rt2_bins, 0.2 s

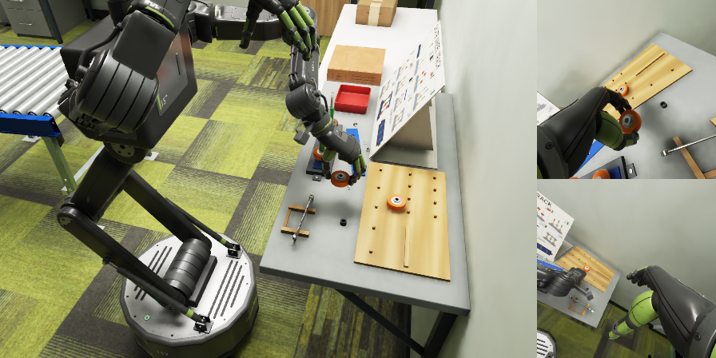R 405 -136 1281, 0 0 -100, 100 0 0, 96, tips 15 -12 123, 21 106 124, 4 106 125, -13 107 122, -28 104 102. L 531 -8 891, 0 0 -100, -100 0 0, 42, tips 15 -17 124, 24 -74 126, 6 -74 125, -10 -42 57, -22 -42 52. Base. Camera 595 -816 1599, -22 71 -67, 96 27 -3

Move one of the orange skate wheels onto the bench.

0 128 128 128 128 128 128 0 128 128 128 128 128 128 128 128 128 128 128 128 128 128 128 129 121 104 128 128 128 184 128 128 128 128 128 128 128 128 128 128 128 128 128 128 128 128 128 128
